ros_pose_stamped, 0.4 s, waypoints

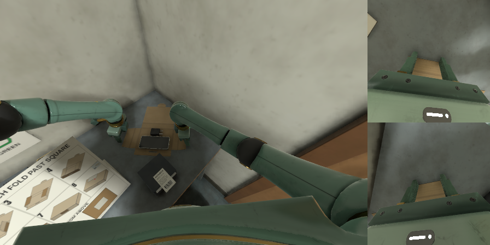R 457 -59 825, -2 -17 -98, -99 14 0, 56. L 506 286 826, 2 17 -98, 99 -14 0, 56. Base. Head -5 54. Camera 118 -6 1432, 59 -5 -81, -9 -100 0
right_pose: {position: {x: 0.4570, y: -0.0593, z: 0.8246}, orientation: {x: 0.654, y: -0.751, z: 0.058, w: 0.067}}
right_gripper: {position: 0.0561}
left_pose: {position: {x: 0.5057, y: 0.2862, z: 0.8260}, orientation: {x: -0.751, y: -0.655, z: -0.066, w: 0.058}}
left_gripper: {position: 0.0560}
base: {forward: 0.0000, left: 0.0000, turn_left: 0.000}
head: {pan: -0.091, tilt: 0.940}

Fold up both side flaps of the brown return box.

right_pose: {position: {x: 0.4552, y: -0.0729, z: 0.8149}, orientation: {x: 0.657, y: -0.754, z: 0.013, w: 0.013}}
left_pose: {position: {x: 0.5068, y: 0.2993, z: 0.8165}, orientation: {x: -0.754, y: -0.657, z: -0.013, w: 0.013}}
base: {forward: -0.0001, left: -0.0001, turn_left: 0.000}
